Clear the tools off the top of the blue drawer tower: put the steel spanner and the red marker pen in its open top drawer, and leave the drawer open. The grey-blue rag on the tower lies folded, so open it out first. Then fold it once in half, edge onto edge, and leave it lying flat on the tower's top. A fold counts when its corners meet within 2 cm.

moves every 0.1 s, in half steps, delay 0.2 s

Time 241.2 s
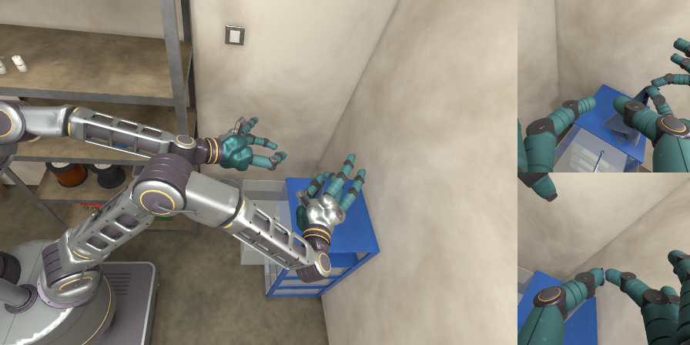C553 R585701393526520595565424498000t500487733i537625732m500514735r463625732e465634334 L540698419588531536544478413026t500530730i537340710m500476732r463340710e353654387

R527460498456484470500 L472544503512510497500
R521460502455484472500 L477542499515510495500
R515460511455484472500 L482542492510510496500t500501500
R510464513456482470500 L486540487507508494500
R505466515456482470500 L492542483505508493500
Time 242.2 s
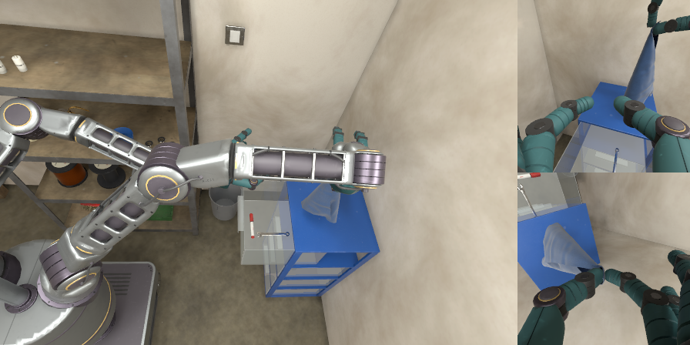C553 R594687397522579557511440579000t500487733i537625732m500513735r463625732e465636343 L532722416594519528529494405036t500533732i537336707m500469735r463335706e343676411

R486474527453480471500 L504544469505506493500
R486476529453480471500 L504544469505506493500
R486476529453480473500e472504562 L504544469505506493500
R486476527455482474500e466504564 L505544467505506493500
R489480521467486480500 L504532476504506495500
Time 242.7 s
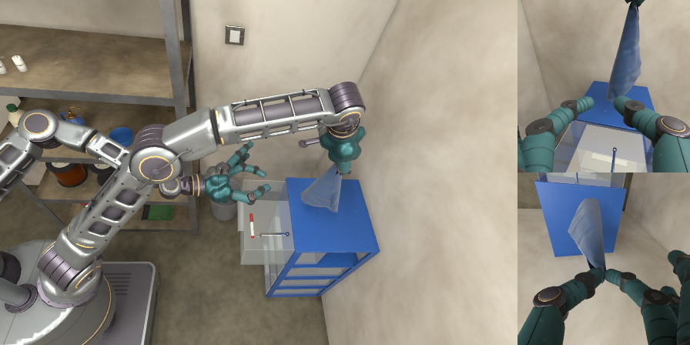C553 R593681402536590525483480597000t500486733i537625732m500513735r463625732e457633354 L533735408596513524525498403036t500533732i537336707m500469735r463335706e346692416

R490490509484494491500
L498498495
R495500496
hold
L497496501
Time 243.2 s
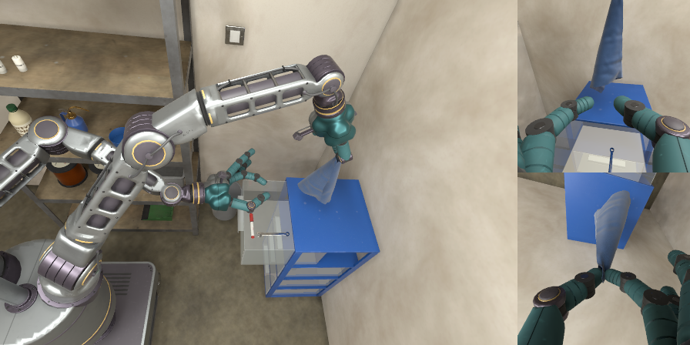C553 R592678405545589510474502597000t500487733i537625732m500513735r463625732e451632362 L534740404597510521521500402036t500533732i537336707m500469735r463335706e347702418

hold
R495496496
hold
hold
R494496498
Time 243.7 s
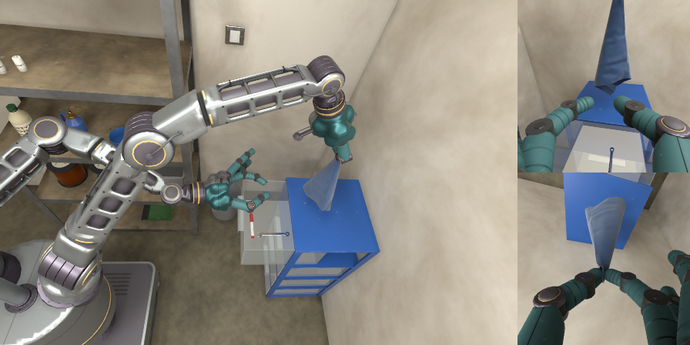C553 R592679405544589510474502597000t500487733i537625732m500513735r463625732e451632362 L534740404597510521521500402036t500533732i537336707m500469735r463335706e347702418

hold
hold
hold
hold
hold
